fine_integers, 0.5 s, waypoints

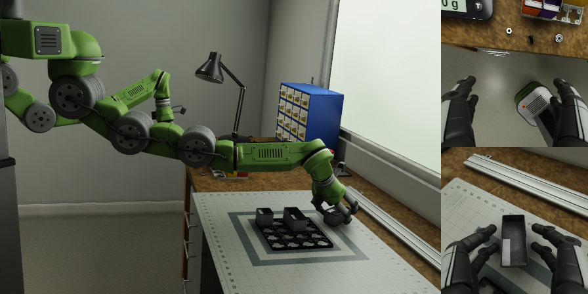R 562 -763 36, 60 -15 -78, -24 -97 0, 58, tips 19 -37 146, 18 37 146, -18 37 147, -18 -37 147. L 633 -30 92, 1 -18 -98, -65 -75 13, 126, tips 18 74 147, 18 -74 147, -18 -74 147, -18 74 147. Camera -587 -1089 528, 81 53 -26, 56 -83 5
56169,-76257,3635,28755,-3503,9988,5847,1878,-3737,14619,1842,3709,14643,-1842,3728,14680,-1842,-3713,14666,63268,-3019,9159,27880,-10340,1128,12610,1842,7401,14657,1842,-7409,14653,-1842,-7409,14653,-1842,7409,14653

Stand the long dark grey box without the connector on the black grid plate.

56163,-76222,3390,28729,-3499,9976,5770,1878,-3718,14618,1842,3644,14640,-1842,3663,14677,-1842,-3648,14663,63237,-2983,9153,27866,-10339,1158,12610,1842,7402,14656,1842,-7410,14652,-1842,-7410,14652,-1842,7410,14652
